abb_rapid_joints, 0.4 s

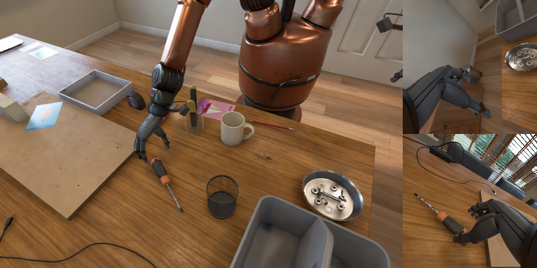R joints 39 48 -21 80 117 3 -91, 448 -648 849, 25 10 -96, 36 -93 0, 62, tips 13 4 105, 18 79 106, 4 78 105, -10 78 102. L joints -45 50 -32 85 -20 24 39, 594 -27 1032, 0 0 -100, -100 0 0, 81, tips 13 10 103, 18 -89 104, 3 -89 105, -11 -90 102. Torso joints 129. Camera 881 -596 1359, -67 14 -73, 25 97 -5
T_ROB_R: MoveAbsJ [38.6,47.6,-21.0,80.4,117.0,3.3,-91.2], vmax, fine, tool0;
T_ROB_R: g_MoveTo 61.7;
T_ROB_R: Set_thumb [12.8,4.3,105.1];
T_ROB_R: Set_index [17.8,78.9,106.2];
T_ROB_R: Set_middle [3.6,78.3,105.3];
T_ROB_R: Set_ring [-10.5,78.0,102.2];
T_ROB_L: MoveAbsJ [-45.1,50.0,-32.0,85.2,-20.4,24.1,39.0], vmax, fine, tool0;
T_ROB_L: g_MoveTo 80.6;
T_ROB_L: Set_thumb [12.6,10.3,103.3];
T_ROB_L: Set_index [17.8,-89.0,104.3];
T_ROB_L: Set_middle [3.4,-89.5,105.3];
T_ROB_L: Set_ring [-10.6,-90.1,102.1];
Set_torso [129.1];

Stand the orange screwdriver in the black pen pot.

T_ROB_R: MoveAbsJ [39.9,51.6,-15.0,72.1,116.5,-10.1,-91.5], vmax, fine, tool0;
T_ROB_R: g_MoveTo 61.1;
T_ROB_R: Set_thumb [12.9,2.0,105.0];
T_ROB_R: Set_index [17.8,77.0,105.9];
T_ROB_R: Set_middle [2.6,76.9,105.3];
T_ROB_R: Set_ring [-10.5,77.4,102.3];
